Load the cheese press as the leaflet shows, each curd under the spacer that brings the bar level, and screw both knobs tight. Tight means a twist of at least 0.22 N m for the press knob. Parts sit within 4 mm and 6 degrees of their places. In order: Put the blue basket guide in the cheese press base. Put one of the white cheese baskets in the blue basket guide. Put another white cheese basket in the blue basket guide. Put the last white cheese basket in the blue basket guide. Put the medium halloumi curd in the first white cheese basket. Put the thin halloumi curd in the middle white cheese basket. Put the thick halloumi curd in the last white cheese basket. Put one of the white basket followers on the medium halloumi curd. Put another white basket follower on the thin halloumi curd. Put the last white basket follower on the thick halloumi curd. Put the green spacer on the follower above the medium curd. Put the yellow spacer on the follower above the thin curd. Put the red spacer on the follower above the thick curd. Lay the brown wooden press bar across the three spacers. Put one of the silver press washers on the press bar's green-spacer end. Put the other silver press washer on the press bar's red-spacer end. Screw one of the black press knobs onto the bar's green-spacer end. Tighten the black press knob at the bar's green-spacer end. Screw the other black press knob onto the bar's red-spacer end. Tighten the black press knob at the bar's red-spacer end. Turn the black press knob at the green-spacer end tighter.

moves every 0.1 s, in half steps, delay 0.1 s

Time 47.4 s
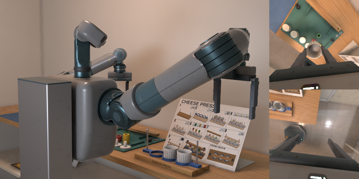C508 R589565578500600500570500429128e556508500 L482588765500600501600500507064e404559764

L576444385
L577450383
L579458381
L580464379
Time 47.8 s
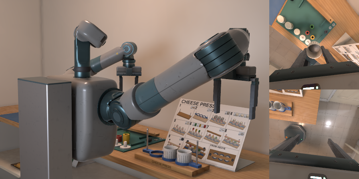C508 R589565578500600500570500429128e556508500 L494579746500600501600500507064e419551764

L580474379
L580484377
L580500379
L579518381
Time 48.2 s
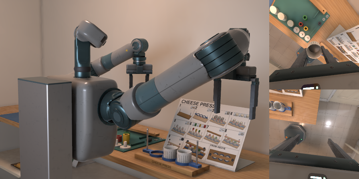C508 R589565578500600500570500429128e556508500 L508575726500600501600500507064e438546761

L576538387
L571560392
L563580403
L554600417
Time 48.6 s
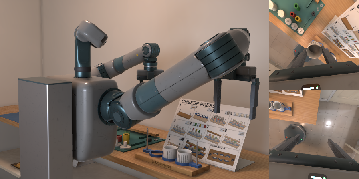C508 R589565578500600500570500429128e556508500 L521582707500600501600500507064e456546754

L542616433
L531630449
L522634464
L513630476
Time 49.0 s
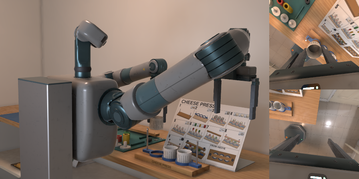C508 R589565578500600500570500429128e556508500 L528602696500600501600500507064e466556750

L505616485
L502594492
L499568496
L498540500
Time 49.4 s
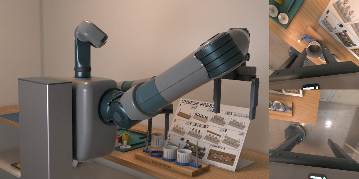C508 R589565578500600500570500429128e556508500 L530620694500600500600500507064e468569749

L496520499
hold
hold
hold
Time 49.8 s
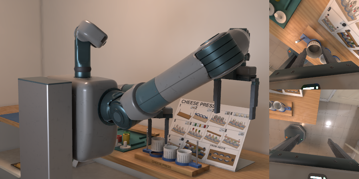C508 R589565578500600500570500429128e556508500 L530624694500600500600500507064e467573749

hold
L498502502
L498508502
L498512502
L498514502
L498514502
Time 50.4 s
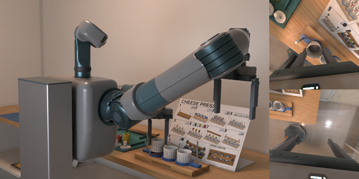C508 R589565578500600500570500429128e556508500 L530626694500600500600500507064e467573749

L496514501
L496512501
L496512499
L496512499
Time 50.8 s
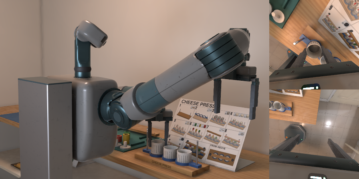C508 R589565578500600500570500429128e556508500 L530628694500600500600500507064e466575749

L498514500
L498514500
L498510502
L496506499
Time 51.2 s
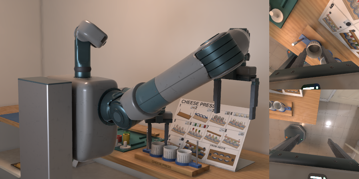C508 R589565578500600500570500429128e556508500 L530630694500600500600500507064e466576749

hold
hold
L496504499500500500514
L496504499500500500509
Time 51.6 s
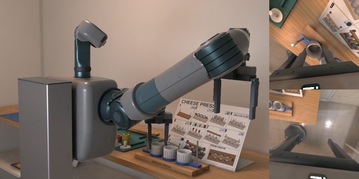C508 R589565578500600500570500429128e556508500 L530631694500600500600500507064e466577749

hold
L498498500
L498486500
L498464500
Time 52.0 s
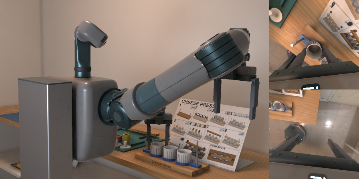C508 R589565578500600500570500429128e556508500 L529632694500600500600500507073e466577749

L493434505
L485404513
L470390529
L450392547
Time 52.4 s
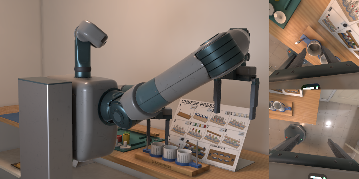C508 R589565578500600500570500429128e556508500 L529623695500600500600500507073e466572750

L432406566500500502504
L416424581
L406440591
L401456596500500500497
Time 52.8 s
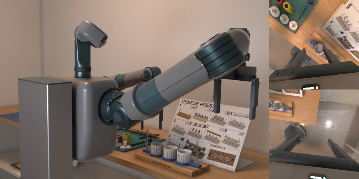C508 R589565578500600500570500429128e556508500 L520607704500600500600500507077e456563755

L399468598
L396478599
L396486599
L396492601500498502500
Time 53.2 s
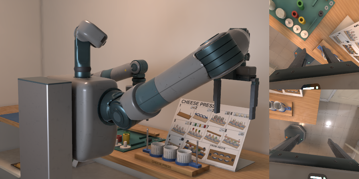C508 R589565578500600500570500429128e556508500 L504601720501600500600499507074e435560762

L396498601
L396504601500498502505
L396508601
L396510601502500500497
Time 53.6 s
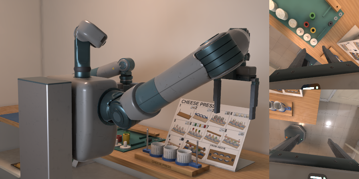C508 R589565578500600500570500429128e556508499 L488601737500600499600500508079e413562765

L396512601
L396516599
L396520599
L399524598
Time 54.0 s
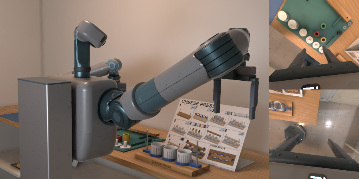C508 R589565578500600500570500429128e556508500 L471603754501600499600499508076e391563763

L398526600
L399528598
L399530598500498500500
L399534596
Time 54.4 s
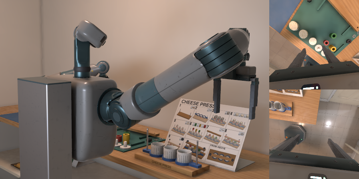C508 R589565578500600500570500429128e556508500 L455607770501600499600500508076e375564758

L401538596
L403544595
L406550591
L416558581
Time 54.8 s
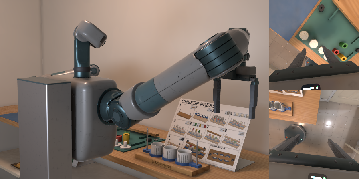C508 R588565578500600500570500429128e556508500 L439613787501600498600499508076e364565753

L432562564
L455560540
L478550520
L491534506
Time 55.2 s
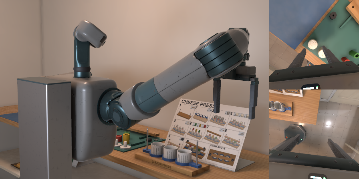C508 R588565578500600500570500429128e557508500 L428623798501600498600499509076e358565750

L498516502
L498506500
hold
L500500498
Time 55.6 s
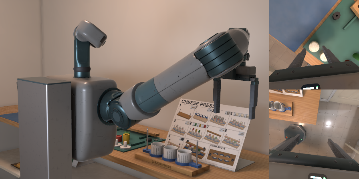C508 R589565578500600500570500429128e557508500 L427628799500600499600500508076e358566750

hold
hold
L498508498
L498528498502500500500
L498546498
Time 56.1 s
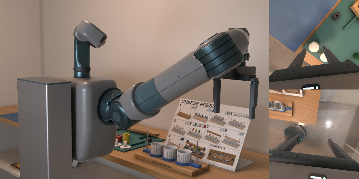C508 R589565578500600500570500429128e557508500 L427628799501600499600500508076e358566750

L498550498
L498540498
L498524500
L498512500500500500475
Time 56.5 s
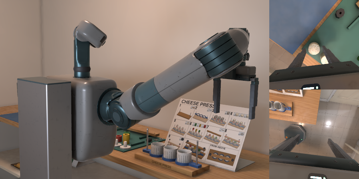C508 R588565578500600500570500429128e556508500 L427636799500600500600500508076e358568750

hold
L500500498
hold
hold
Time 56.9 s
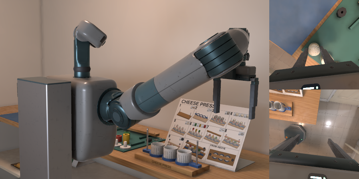C508 R588565578500600500570500429128e556508500 L427638799500600500600500509055e358568750

L500498498500500500493
L500498498500500500504
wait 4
L498486498
L498464498
L503430495
L508398489
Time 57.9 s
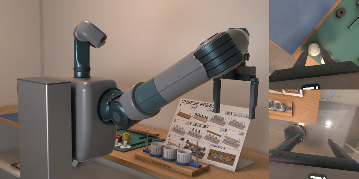C508 R588565578500600500570500429128e556508500 L427636799500600500600500508055e358568750

L518376479
L532368464
L547372450
L560382437
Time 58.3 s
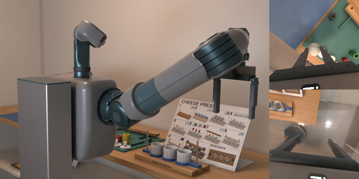C508 R588565578500600500570500429128e556508500 L429618797500600500600500509055e359565751

L570394426
L580408416
L586420409
L591434404
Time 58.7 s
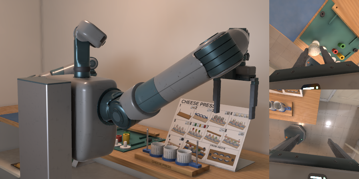C508 R589565578500600500570500429128e556508500 L440600786500600500600500509055e367563755

L596444401
L598452399
L600460398
L601466394
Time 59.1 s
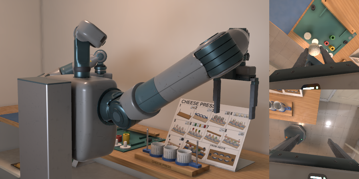C508 R589565578500600500570500429128e556508500 L455591770500600500600500509055e380561760

L601474394
L601480394
L601484394
L603488392
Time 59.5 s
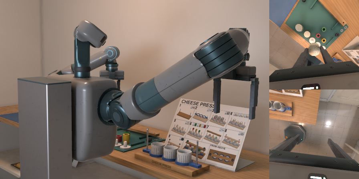C508 R589565578500600500570500429128e556508500 L472586753500600501600500509055e397557764

L603492392
L603496392
L601500394
L601502394
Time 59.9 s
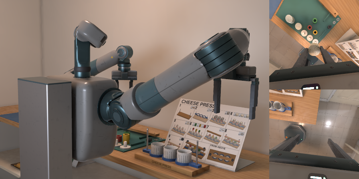C508 R589565578500600500570500429128e556508500 L489585736499600500600500509055e419555764

L601506394
L601510394
L601512396
L601514396
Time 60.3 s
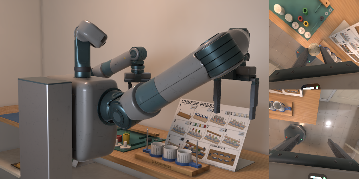C508 R589565578500600500570500429128e556508500 L506586719499600500600501509055e442553760

L599518396
L599522396
L599526396
L598530398
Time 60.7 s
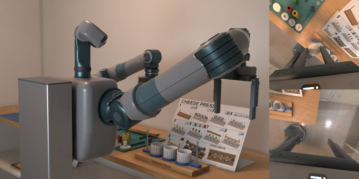C508 R589565578500600500570500429128e556508500 L523589702499600500600501509055e463553752

L598534399
L596538399
L596544401
L593552403
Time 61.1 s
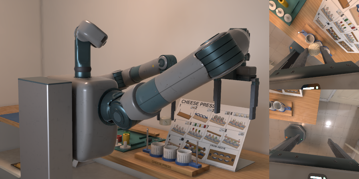C508 R589565578500600500570500429128e556508500 L539594685499600500600501509055e481554740

L585562411
L572574425
L552578445
L531574469
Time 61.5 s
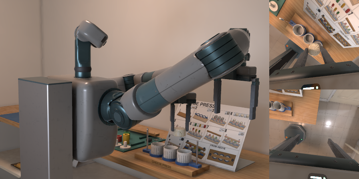C508 R589565578500600500570500429128e556508500 L554604669499600500600501509055e495558726

L511558488
L500536498
L498518500
hold
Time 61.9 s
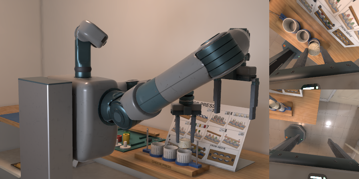C508 R589565578500600500570500429128e556508500 L558615665500600500600500509055e497564723

L498502500
hold
hold
hold
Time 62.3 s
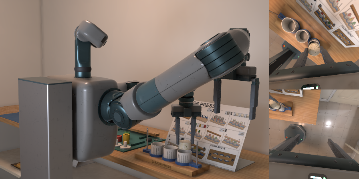C508 R589565578500600500570500429128e556508500 L558616665500600500600500509055e497565723

hold
L496508501
L495520505
L495532505
L497536505
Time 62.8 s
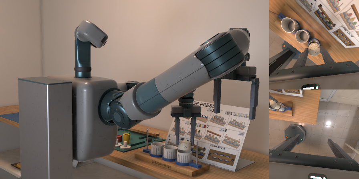C508 R589565578500600500570500429128e556508500 L558617666500600500600500509055e497566723

L497534504
L496530501
L496520499
hold
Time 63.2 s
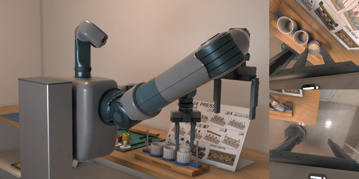C508 R589565578500600500570500429128e556508500 L558623666500600500600500509055e496569724

hold
hold
L498500500500500500514
L498500500500500500512
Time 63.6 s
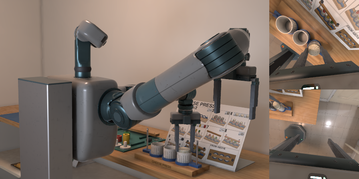C508 R589565578500600500570500429128e556508500 L558625666500600500600500509055e496570724

hold
hold
L496488501
L493464503
L483436513
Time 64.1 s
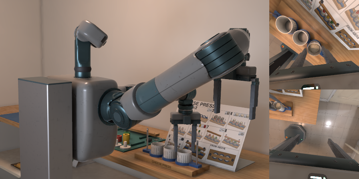C508 R589565578500600500570500429128e556508500 L558625666500600500600500509067e496570724

L462414535500500500504
L437414559500500500503
L419426579
L406444591
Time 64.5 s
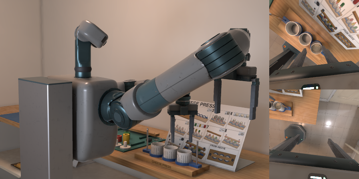C508 R589565578500600500570500429128e556508500 L554613671500600500600500509070e493563728

L400458598
L396470601500500502503
L393480603
L393488603
